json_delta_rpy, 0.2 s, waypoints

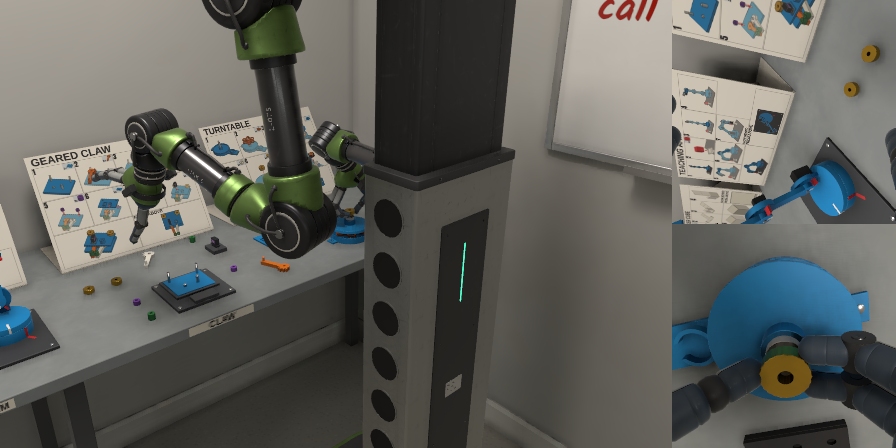R 409 -265 64, 1 0 -100, 15 99 0, 19, tips 0 -20 129, 12 16 130, -12 17 130. L 464 341 232, 80 21 -56, -54 -14 -83, 126, tips 0 75 145, 12 -74 147, -12 -74 147. Base. Camera -733 751 692, 70 -59 -39, -65 -76 -1

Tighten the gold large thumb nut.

{"right": {"position": {"x": 0.1, "y": -0.5, "z": 0.3}, "rotation": {"roll": 0.0, "pitch": 0.1, "yaw": 0.1}, "grip": 0.18, "thumb": {"thumb_x": 0.0, "thumb_y": -2.8, "thumb_z": 0.2}, "index": {"index_x": 0.0, "index_y": 2.3, "index_z": 0.1}, "middle": {"middle_x": 0.0, "middle_y": 2.3, "middle_z": 0.2}}, "left": {"position": {"x": 0.0, "y": -0.1, "z": 0.0}}, "base": {"forward": -0.2, "left": 0.0, "turn_left": 0.0}}
